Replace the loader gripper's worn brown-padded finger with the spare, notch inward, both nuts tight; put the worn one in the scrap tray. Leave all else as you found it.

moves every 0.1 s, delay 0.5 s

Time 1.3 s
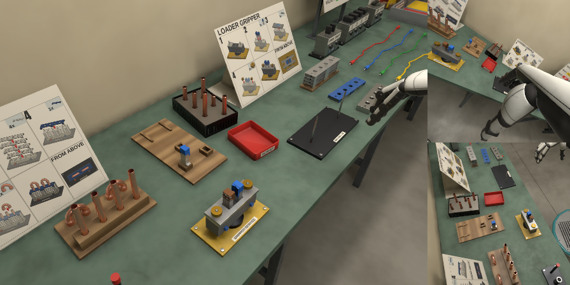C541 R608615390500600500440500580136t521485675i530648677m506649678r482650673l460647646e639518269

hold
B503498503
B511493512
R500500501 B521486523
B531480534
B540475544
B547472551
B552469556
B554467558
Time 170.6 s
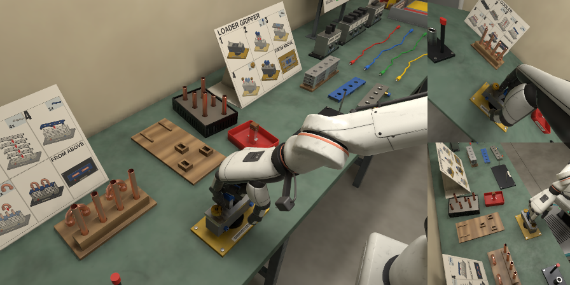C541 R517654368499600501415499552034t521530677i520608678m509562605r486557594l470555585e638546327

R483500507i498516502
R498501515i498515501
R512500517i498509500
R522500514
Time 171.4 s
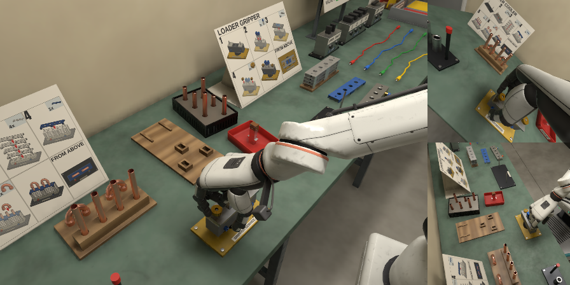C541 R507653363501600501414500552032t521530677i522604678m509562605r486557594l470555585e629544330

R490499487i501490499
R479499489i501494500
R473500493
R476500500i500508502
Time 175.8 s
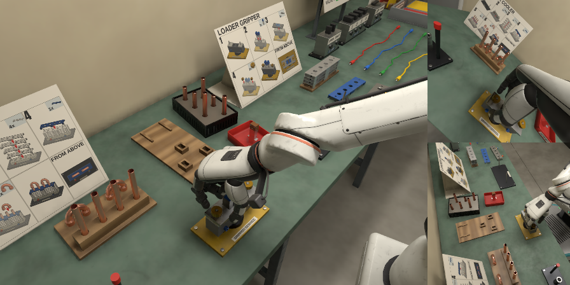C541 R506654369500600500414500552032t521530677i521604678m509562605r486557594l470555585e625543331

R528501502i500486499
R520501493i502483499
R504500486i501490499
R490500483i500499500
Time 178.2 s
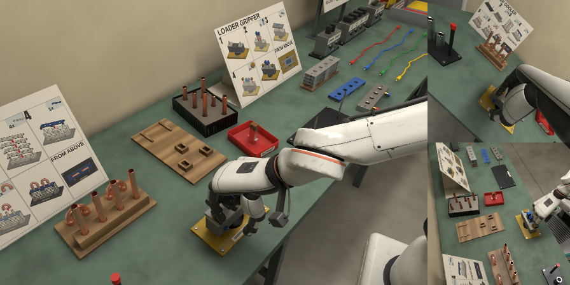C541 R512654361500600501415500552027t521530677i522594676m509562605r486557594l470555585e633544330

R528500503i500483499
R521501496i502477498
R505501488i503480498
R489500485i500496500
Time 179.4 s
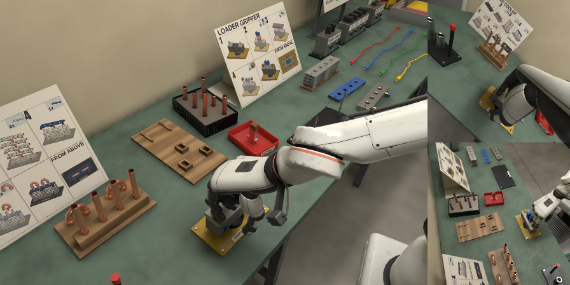C541 R511654361501600501415500552026t521530677i522593677m509562605r486557594l470555585e633544330

R501500504i500497499
Rt501508499i501493499m500500498r500501497l501500498
Rt500498500i500501500m500500501r500501500l501500500
Rt500504499i500495499m500500498r500500498l500500498
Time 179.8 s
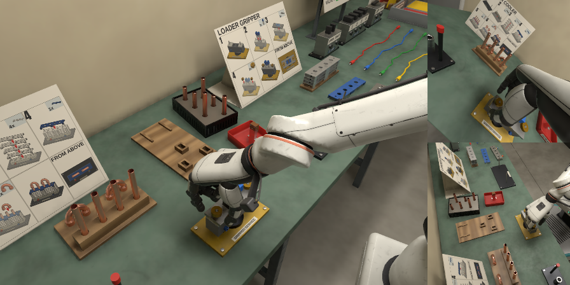C541 R503654368501600500414501552031t521531677i521605679m509562605r486557594l470555585e623543332

Rt500499501i499501501m500500501r500500501l500500501
Rt500502501i499498501m500500501
Rt500502501i500498501
Rt500504500i500495500
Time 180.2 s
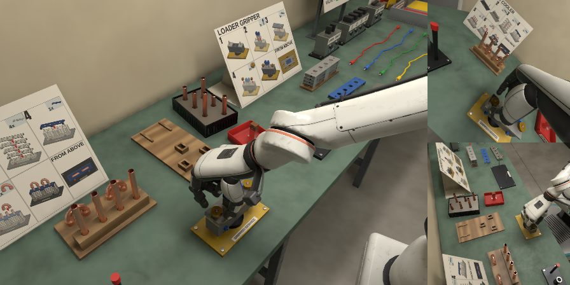C541 R504654370500600500414500552021t521537676i522598677m509562605r486557594l470555584e623543331

Rt500505500i500494500
Rt499500500i500494500
Rt500499500i500494500
Ri500494500
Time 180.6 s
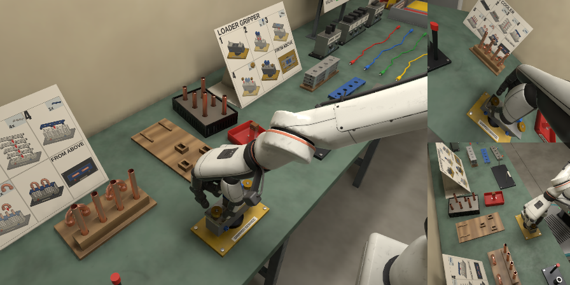C541 R504654370500600500414500552019t521539676i522597678m509562604r486557593l470555584e623543331

Ri500494500
Rt500502499i500497499
Rt501511497i502490496m500500498r500500498l500500498
Rt501519495i503482493m500499495r500500496l501500496
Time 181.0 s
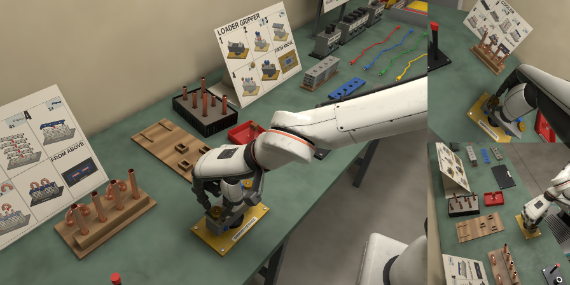C541 R504654370500600500414500552013t521541677i522591678m509562605r486557594l470555585e623543331

R501499500t502523494i504478492r500500496l501501496
Rm500500495r500500496l501501496
Rm500500495r500500496l501501496
R500499500500501500500r500500496
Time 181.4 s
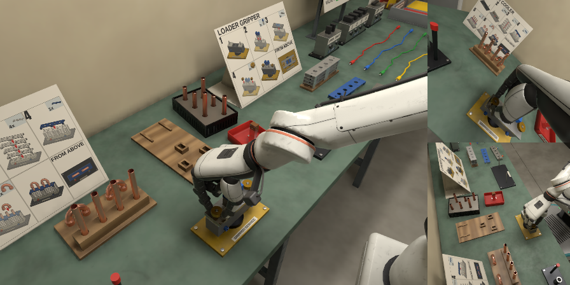C541 R504654370500600500414500552012t521540677i522586679m509562605r486557594l470555585e623543331

R501499499500508500500m500500496r499501496l500501497
R501499499500516500500m500500496r499501496l500501497
R501500498500522500500
R501500499500525500500t505520494m500500496r500501497l500501497
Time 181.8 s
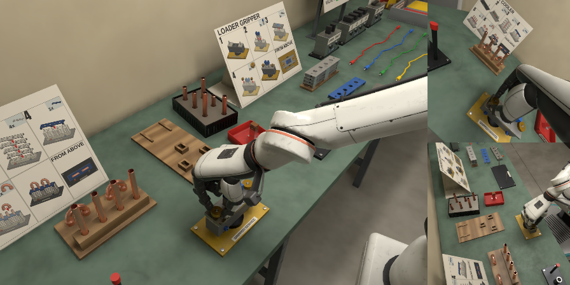C541 R504654371500600500414500552009t521543676i523585678m509561600r486557589l470556580e623543331

R500499500500526500500
R500499499500524500500t508520494m500501497r500502498l500501498
R500500499501516499500
R500500500501507499500t509520494i502479493m500502498r499502498
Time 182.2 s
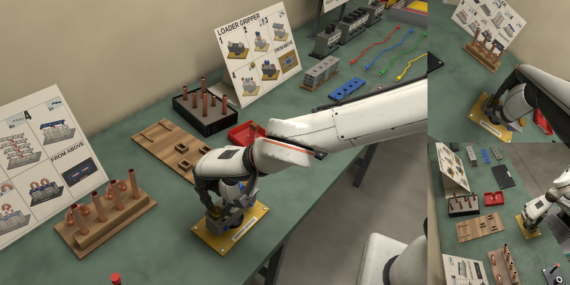C541 R504654370500600500424500565008t519544676i523585678m509562594r486558583l470558575e623543332

hold
hold
Rt511521494r500501499
hold
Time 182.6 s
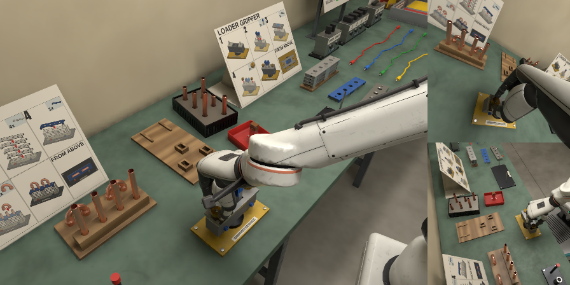C541 R504654370499600500452500588008t517544676i523585678m509562590r486559581l469559573e617543333

hold
R502500500
hold
hold
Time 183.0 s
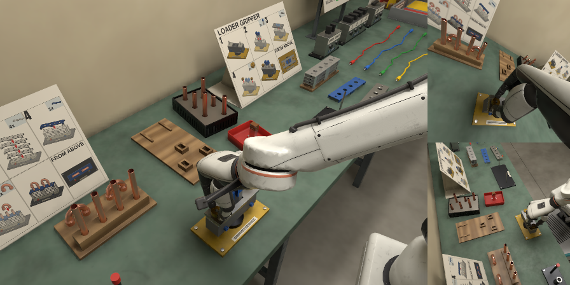C541 R504654370500600500454500589009t517544676i522585678m510564589r485560580l469559572e615543333

Rt507514497i502487496
Rt501503499i500497499
Rt500499500i500501500
Rt500499500i500501500
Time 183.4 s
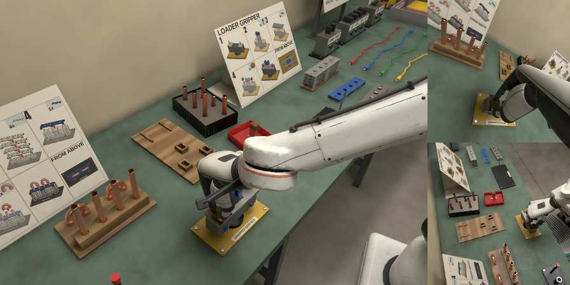C541 R504654370500600500454500589009t519544676i522585678m510564589r486561579l469559572e615543333

R501500500t501498500i500501500
Rt501497500i500502500
Rt501493500i499508499m500500503r500499502l500499502
Rt502494500i499511499m500496506r501495505l501496504
Rt502497501i499507500m499499508r500497508l501497507
Rm500497507r500499505l501499504
R500498500t501496500i500504500m500500508r500500503l501500503
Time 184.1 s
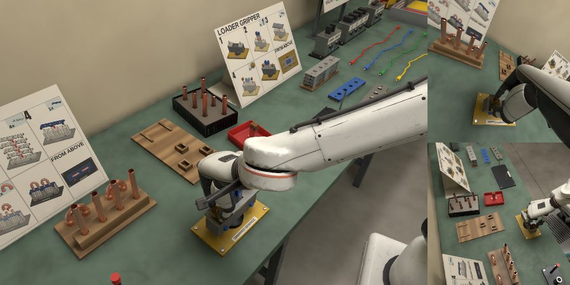C541 R504654370500600500454500589012t518542676i522587678m510564589r486561579l469559572e615543333

R500492500t501491500i500509500m500500507r500500503l501500502
R501486500t500485500i500514500m499502505l500500502
R501480500t500483500i500516500m499501503r500500503l500500502
R501475500t500482500i500517500r500500503l500500502
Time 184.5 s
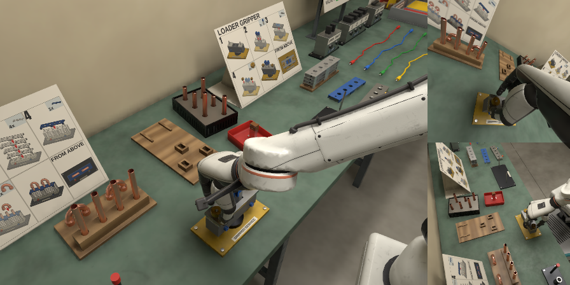C541 R504654370500600500454500589023t520535676i521598678m509561595r486557585l469556576e615543333

R501470500t500483500i500517500m500500501r500500503l501500502
R502466499500499500500t500483500i500517500r500500503l501500503
R506461496499496499500t500483500i500516500
R511457492499492499500t500483499i500512500
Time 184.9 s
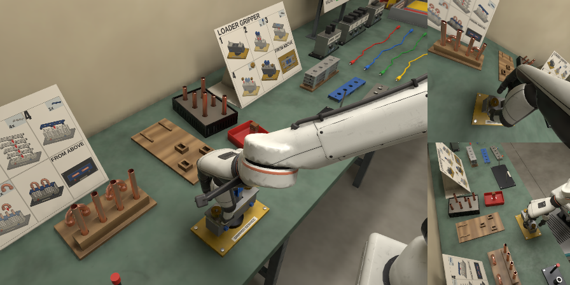C541 R504652370500600500454500589032t521529677i521604678m509561603r486557589l470556580e617543333

R517461487500488500500t500486498i500513498
R521469483500485500500
R522481482500484499500
R520490483499486499500
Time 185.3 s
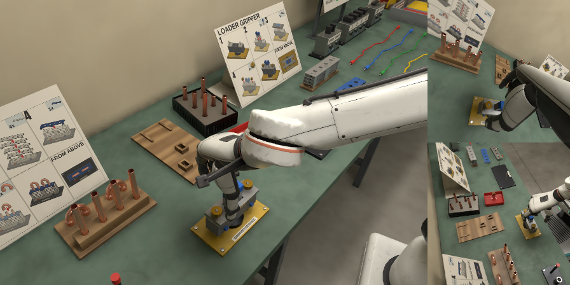C541 R504639370500600501454499589070t521504677i521630678m508562605r486557593l470556583e622543333

R515496488499490499500
R509499494499493500500
hold
R501500500
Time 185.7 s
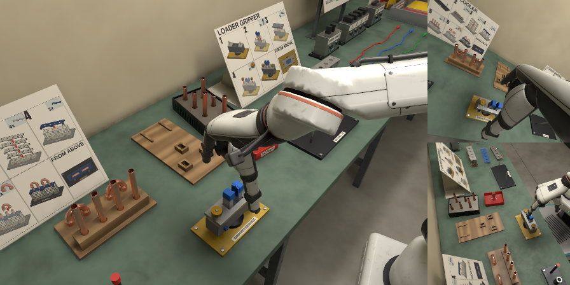C541 R511622364500600501440499580097t521486675i521647677m509562605r486557594l470556584e637545331

hold
hold
hold
hold
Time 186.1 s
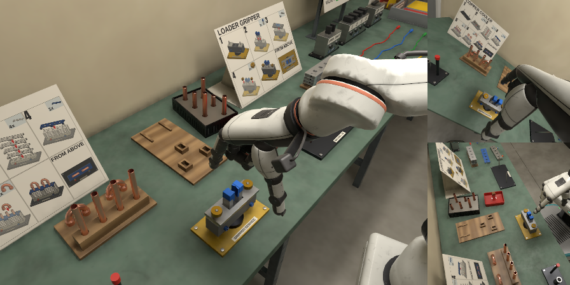C541 R517619358500600501427499568099t521485675i521648676m509562605r486557594l470556584e648548331

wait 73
R496500504500498500500t500508502i500498501
R490502508500495500500t500513502i500493502
R482509516500492500500t500516501i500489502
R477518522500490500500t500511500i500489501
R477531521500490500500t500510500i500494499
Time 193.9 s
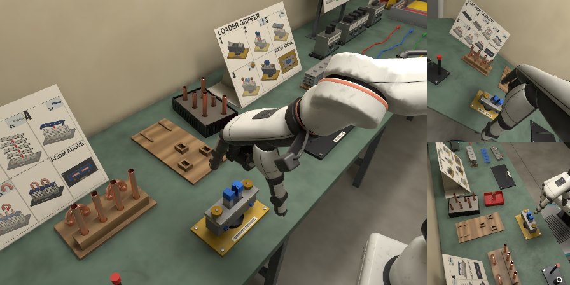C541 R517619358500600500427500568099t521485675i521648676m509562605r486557594l470556584e648548331

R482542516500492501500t500511500
R490547511500495502500t500512500i500495499
R497545507501497502500t500510500i500491500
R500538504t500509500i500490500
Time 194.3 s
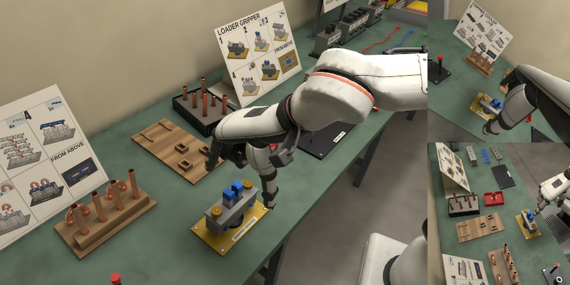C541 R513621361501600500422500563081t521497677i521638679m509562605r486557594l470556584e643547329

R501531501500500502500t500509500i500490500
R501522500t500509500i500491500
R501515500t500508500i500490500
R501508500t500508500i500489500
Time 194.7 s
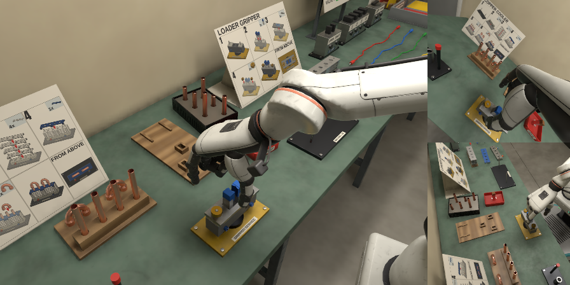C541 R505635368502600500415502553066t521509677i521631679m509562605r486557594l470556584e630544329

Rt500509500i500488500
Rt500508500i500487500
Rt501503499i501494499r499500499
Ri500497500r499500500
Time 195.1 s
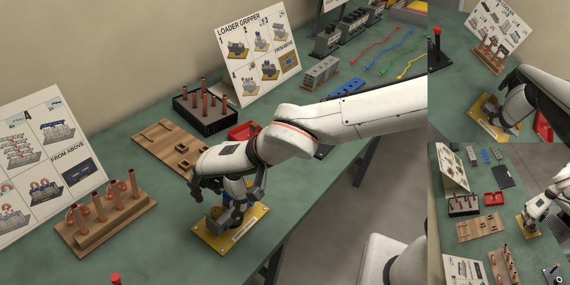C541 R505652370501600500414501551045t521523677i521617678m509562605r486557594l470556584e625543331

Rt500503500i499494500
Rt500502500i499496500
Rt500503500i500493499
Rt500504500i500493499
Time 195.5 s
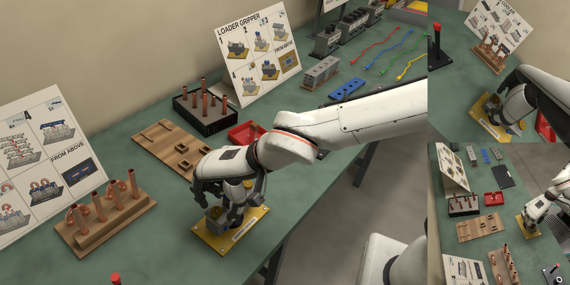C541 R505654370500600500414500551030t521532677i521605679m509562605r486557594l470556584e624543331

Ri500495500
Rt500503500i500496500
Rt500503500i500501500
Rt500504500
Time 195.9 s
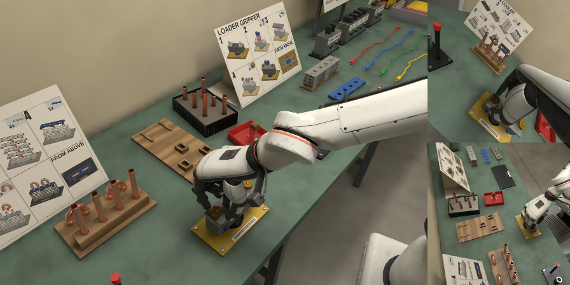C541 R505654369500600500414500551022t522536676i521596679m509562605r486557594l470556584e624543331

hold
Rt499504500
Rt499504500
hold
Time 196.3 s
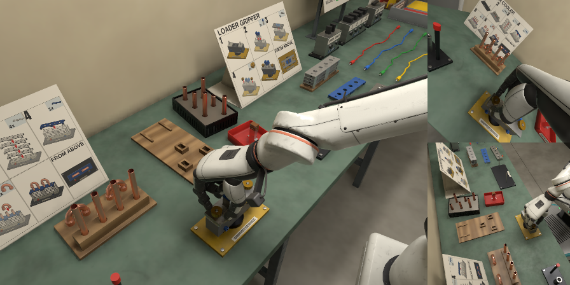C541 R505654370500600500414500551016t522540676i522592678m509562605r486557594l470556584e624543331

Rt500504500
hold
Rt501503499i500495499
Rt501511496i501487496m500500496r500501496l500500497
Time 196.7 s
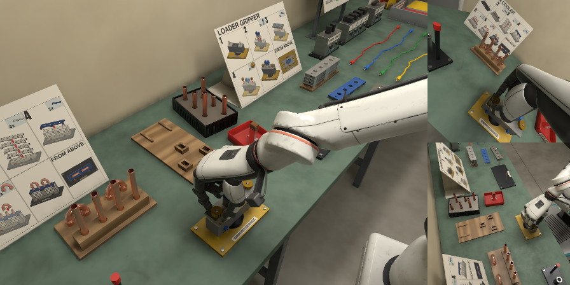C541 R505654370500600500414500551012t522544676i522593678m509562605r486557594l470556584e624543331

Rt502519493i503479494r500500496l501500496
Rt502520493i503479494m500500495r500500496l501501496
Ri503480494m500500495r500500496l501501496
Rr500501496
Rm500500496r500501496l501501497
Rm500500496r500501496l500501497
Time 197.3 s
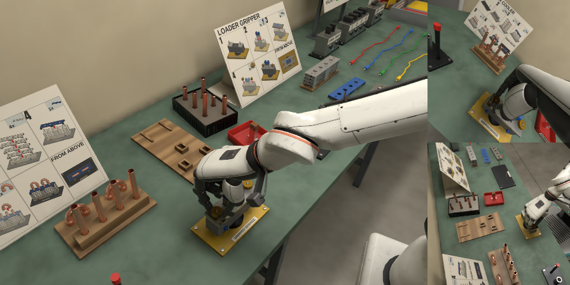C541 R505654369500600500414500551007t521548676i522591678m509562604r486557593l470556584e624543331

hold
Rm500500496r500501496l500501497
Rm500500496l500501497
hold
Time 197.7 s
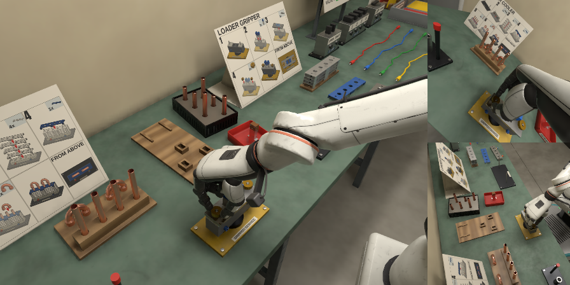C541 R505654370500600500414500551006t521549676i522590678m509562599r486557588l470557579e624543331

Rm500501497r499502498
R500499501
hold
hold
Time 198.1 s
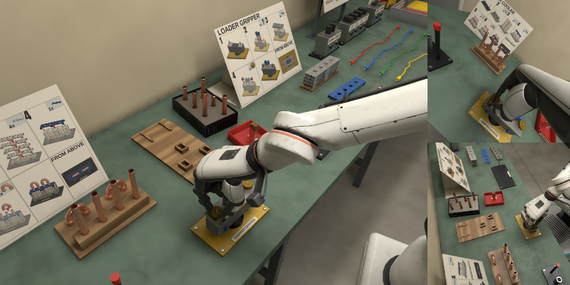C541 R505654370500600500414500551006t521549676i522590678m509563594r486558583l469558575e624543331

R500499500500509500500
R500499499500517500500
R500499499500522500500
R500499500500525500500
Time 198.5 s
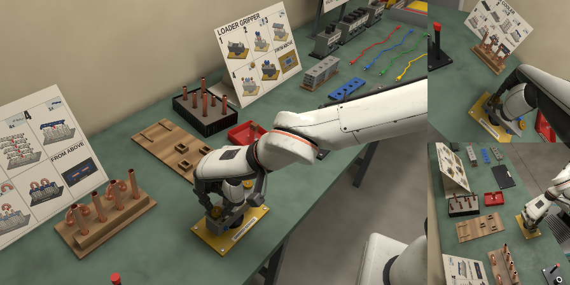C541 R505654370500600500414500551007t521548676i522590678m509564589r485560580l469559573e624543331

R499499500501527500500t507520494r500501499
R499499500501527499500
R499499500501519499500
hold
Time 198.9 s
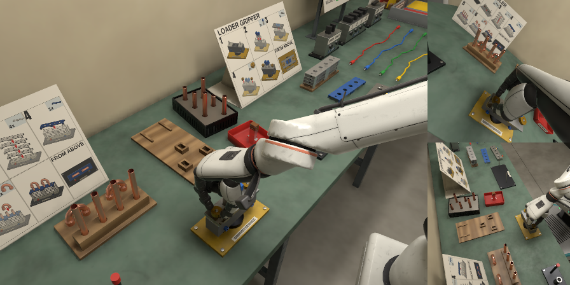C541 R505654369500600500424500565007t518549675i522590678m509564589r485560580l469559573e624543331

R500500500500502499500t510520493i502482494
hold
Rt510518494i502484495
Rt504508498i501493498
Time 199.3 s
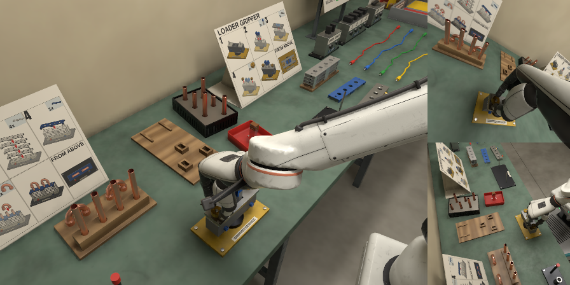C541 R505654369500600500451500587007t517548676i523589677m509563589r486561580l469559573e617543333

Rt499500500i501500500
Rt499499500i500501500
Rt500498500i500501500
Rt501498500i500502500
Rt501496500i500504500
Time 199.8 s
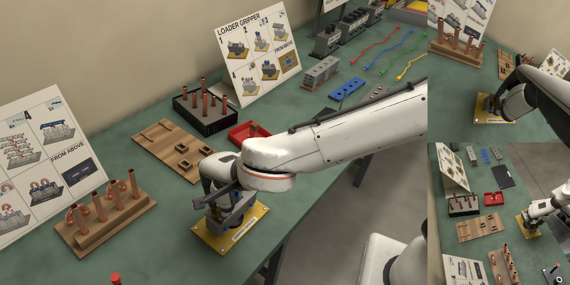C541 R504654369501600500457500590007t517548675i523590678m509563589r486561580l469559572e615543333

Rt503490501i499507500m500499507r500498506l500499502
Rt504492501i499505500m500499508r500498505l501497508
Ri499501500m500500508r500497510l501498505
Rt502497500i499500500m500500509
R501496500t501492500i499505500r500501505l501500502
R501490500t501487500i500511500m500499505r500500503
R501482500t500484500i500515500m500500503r500500503l500500502
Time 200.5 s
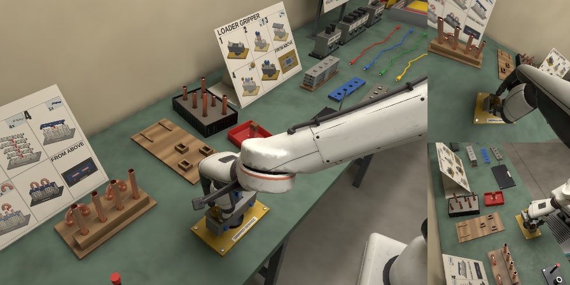C541 R504654369501600500458500591016t517542676i523595678m509563590r486560581l469559573e614543333

R501477501t500483500i500517500l500500502
R502472501t500482500i500517500l500500502
R502467500500499500500t500482500i500517500l501500502
R504460497500496500500t500482500i500517500l501500502
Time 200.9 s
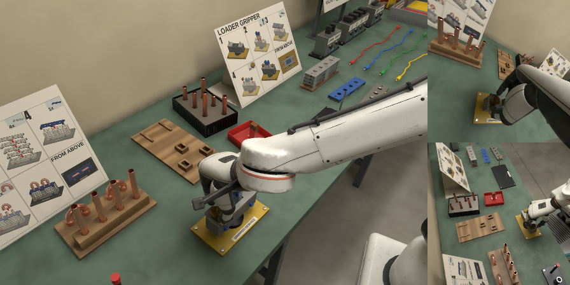C541 R504653369501600500458500591025t521535676i521599678m509562602r486558590l469556579e615543333

R506455493500493500500t500483500i500517500
R512457489500489500500t500483499i500513500l500499502
R518465486500485499500i500511498
R522477484500483499500
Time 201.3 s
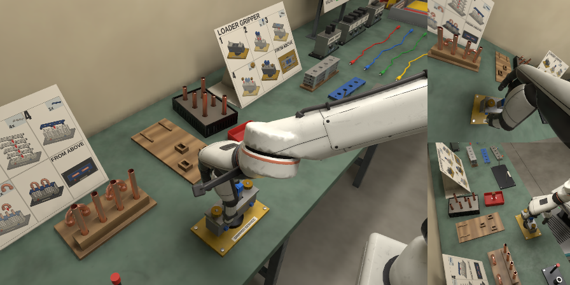C541 R504644369500600500458500591056t521514677i521620678m509562605r486558593l469556582e619543333

R522488484499484500500
R517495487499487500500
R512499491499491499500
R506501495499495499500
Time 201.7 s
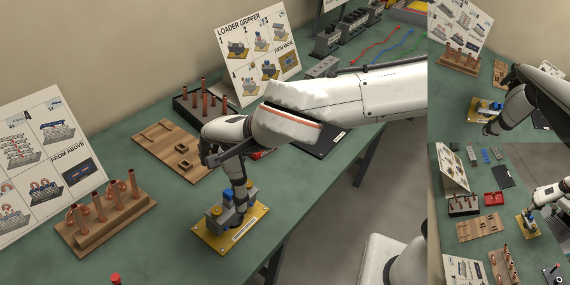C541 R507626366500600501449499586091t521490676i521643678m509562605r486558593l470556584e631544332

hold
hold
hold
hold
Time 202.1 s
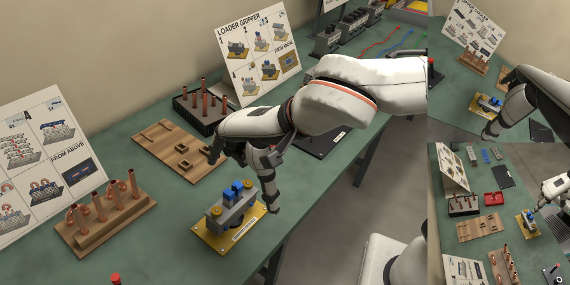C541 R515619360500600501432499573099t521485675i521648676m509562605r486558593l469555585e645548331

hold
hold
hold
hold
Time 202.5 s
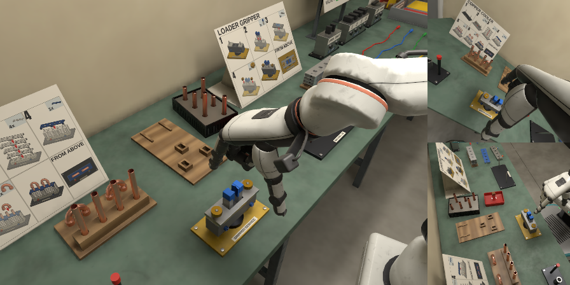C541 R517619358500600501427500568099t521485675i521649676m509562605r486558593l469555585e647548331

hold
hold
hold
hold
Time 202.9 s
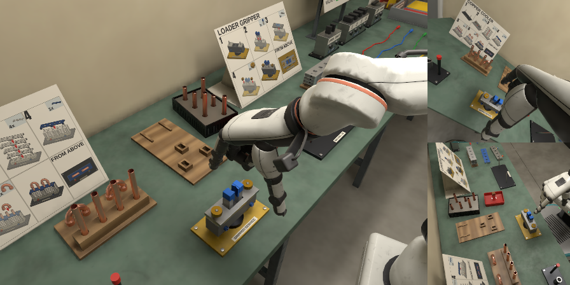C541 R517619358500600500427500568099t521485675i521649676m509562605r486558593l469555585e647548331

hold
hold
hold
hold
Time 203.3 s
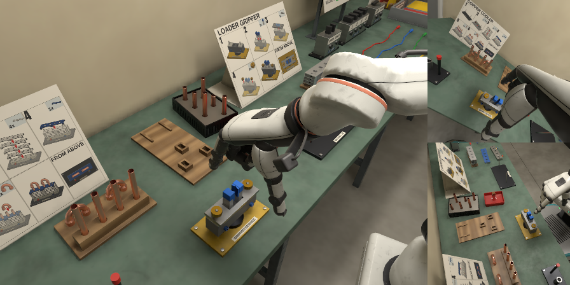C541 R517619358500600500427500568099t521485675i521649676m509562605r486558593l469555585e647548331

done
